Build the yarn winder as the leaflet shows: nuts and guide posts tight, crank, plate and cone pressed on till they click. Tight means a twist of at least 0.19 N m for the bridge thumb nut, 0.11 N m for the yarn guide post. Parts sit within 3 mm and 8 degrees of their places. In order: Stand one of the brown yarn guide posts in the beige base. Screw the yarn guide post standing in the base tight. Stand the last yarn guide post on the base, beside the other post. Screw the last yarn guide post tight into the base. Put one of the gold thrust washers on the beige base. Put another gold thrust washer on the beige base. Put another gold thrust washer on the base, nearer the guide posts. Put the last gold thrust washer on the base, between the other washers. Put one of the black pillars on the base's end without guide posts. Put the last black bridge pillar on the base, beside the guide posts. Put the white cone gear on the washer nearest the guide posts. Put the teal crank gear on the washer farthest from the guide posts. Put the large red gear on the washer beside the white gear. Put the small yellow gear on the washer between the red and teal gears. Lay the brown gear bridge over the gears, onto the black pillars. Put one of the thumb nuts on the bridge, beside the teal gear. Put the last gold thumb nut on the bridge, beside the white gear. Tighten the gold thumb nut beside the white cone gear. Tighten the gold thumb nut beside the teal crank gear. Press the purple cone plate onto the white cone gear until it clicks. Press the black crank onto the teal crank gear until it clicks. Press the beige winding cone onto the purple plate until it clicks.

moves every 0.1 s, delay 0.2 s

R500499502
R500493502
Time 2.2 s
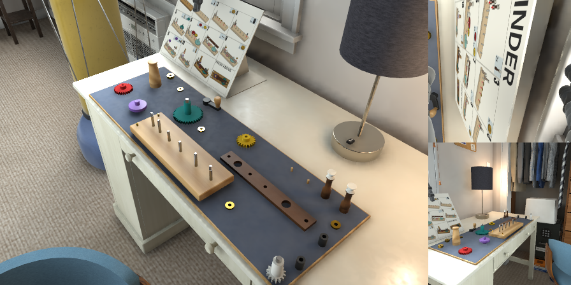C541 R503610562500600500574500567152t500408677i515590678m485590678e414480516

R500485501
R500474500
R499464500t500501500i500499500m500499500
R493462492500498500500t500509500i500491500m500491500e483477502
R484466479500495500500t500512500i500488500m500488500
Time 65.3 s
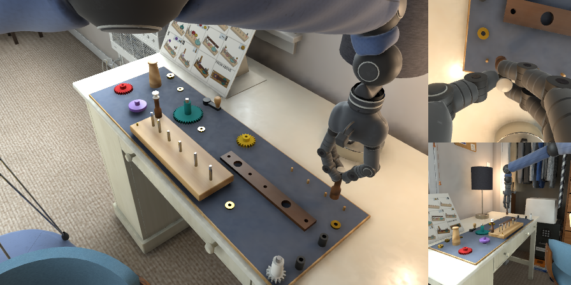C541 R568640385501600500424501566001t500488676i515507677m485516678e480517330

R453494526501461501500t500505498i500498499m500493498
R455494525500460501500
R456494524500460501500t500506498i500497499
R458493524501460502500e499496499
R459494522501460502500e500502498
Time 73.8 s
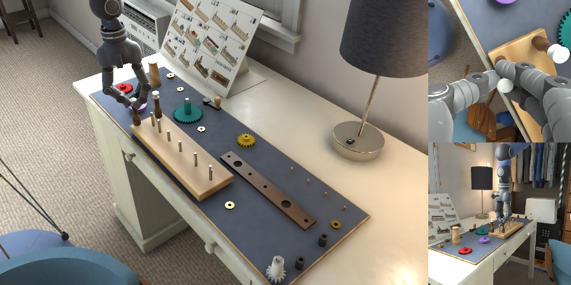C541 R443640454505600496598495519000t500489676i515504675m485515678e481496376

R499494501
R499494503
R498495504
R498497503t500505498i500499500m500493498
hold
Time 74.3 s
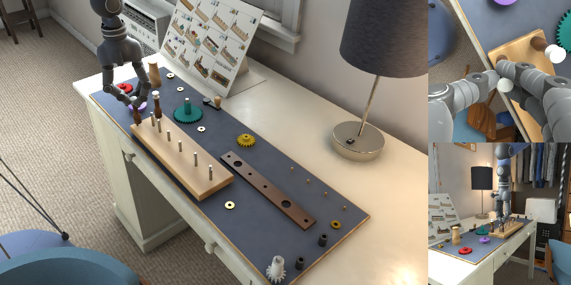C541 R443638454505600496598496519000t500489676i515504676m485516678e481495376

hold
Rt500506497i500498499
hold
R498501500
R497503500
R498503500
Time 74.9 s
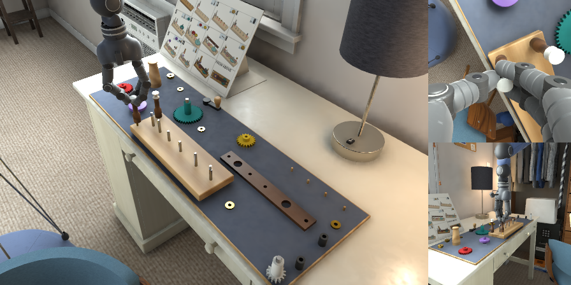C541 R443638455505600496598496519000t500489676i515504676m485516678e480495376

R499502500
R499504500
R498507500
R499507500
R499507500
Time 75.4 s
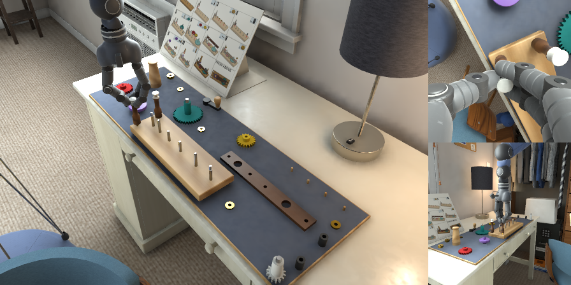C541 R442640455505600496598496519000t500489675i515503675m485515678e481497377

hold
Rt500503499i500502501m500496499
R499506499
R499500499
R498495499e499496495
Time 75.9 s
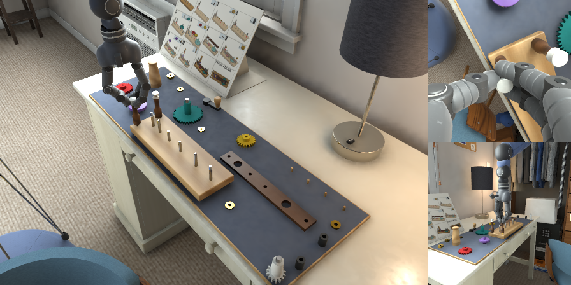C541 R443640455505600496598495519000t500489675i515503675m485515677e481497377

R498494499
R498495499t500505499i500499501m500494498
Rt500504499i500500501
hold
R499499500
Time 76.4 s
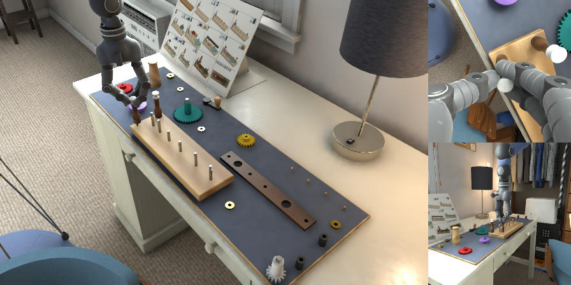C541 R442638454505600496598496519000t500489676i515504676m485516678e480495376

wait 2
R499500502499500501500
R499501502498500501500
R500501502t500505498
R499502501
R498504500
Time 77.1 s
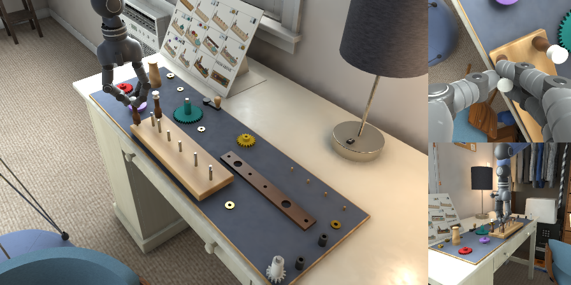C541 R443639454504600495598497519000t500489676i515504676m485516678e480495377

R498505500i500499500
R498506500t500506498m500493498
Ri500499500
hold
hold
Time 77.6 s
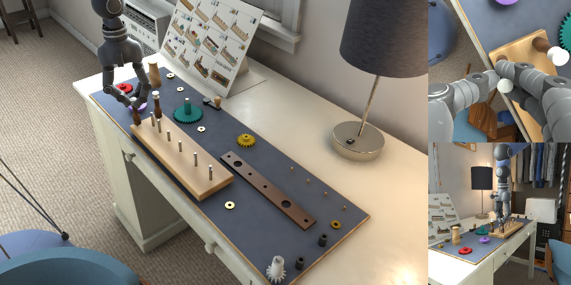C541 R443640454504600495598497519000t500489676i515503676m485516678e481496378

R499500500
R499496499t500503499i500501501m500495499
R498496500
R497496500t500504498m500494498
hold
